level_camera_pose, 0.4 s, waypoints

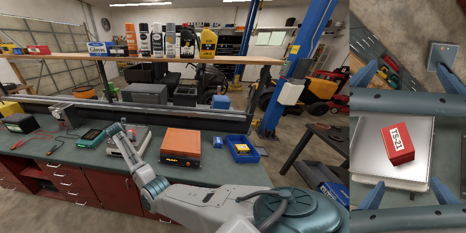R -307 560 641, -4 81 58, 100 0 6, 85. L -726 218 -135, 0 100 0, 81 0 58, 110. Camera 753, 0 51 86, 100 0 0
R423640410496581558600500506085 L318555216500600500581500558110

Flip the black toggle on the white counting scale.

R425655401506589545599500488071
